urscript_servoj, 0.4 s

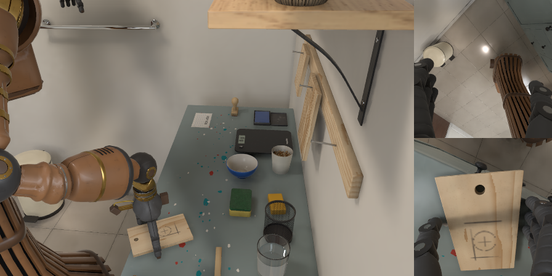R joints -35 47 107 41 -67 -60, 257 -447 17, 0 0 -100, 30 95 0, 120, tips 0 -70 147, 23 66 148, 0 67 148, -23 67 148. L joints -11 141 121 -48 57 -67, 435 370 486, 0 0 -100, 0 -100 0, 126, tips 0 76 145, 23 -74 147, 0 -74 147, -23 -74 147. Torso joints 911. Camera -31 -1119 777, 50 68 -53, 79 -61 -3
servoj([-0.6155, 0.8216, 1.8643, 0.7118, -1.1651, -1.0388]) # right
rq_move(13) # right
set_thumb([0.000, -0.070, 0.147]) # right
set_index([0.023, 0.066, 0.148]) # right
set_middle([0.000, 0.067, 0.148]) # right
set_ring([-0.023, 0.067, 0.148]) # right
servoj([-0.1871, 2.4555, 2.1090, -0.8405, 0.9894, -1.1712]) # left
rq_move(0) # left
set_thumb([0.000, 0.076, 0.145]) # left
set_index([0.023, -0.074, 0.147]) # left
set_middle([0.000, -0.074, 0.147]) # left
set_ring([-0.023, -0.074, 0.147]) # left
set_torso([0.911])

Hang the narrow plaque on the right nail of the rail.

servoj([-0.6098, 0.8210, 1.8574, 0.7177, -1.1650, -1.0450]) # right
rq_move(88) # right
set_thumb([0.000, -0.045, 0.150]) # right
set_index([0.023, 0.053, 0.149]) # right
set_middle([0.000, 0.054, 0.149]) # right
set_ring([-0.023, 0.053, 0.149]) # right
servoj([-0.1910, 2.4630, 2.1065, -0.8332, 0.9855, -1.1755]) # left
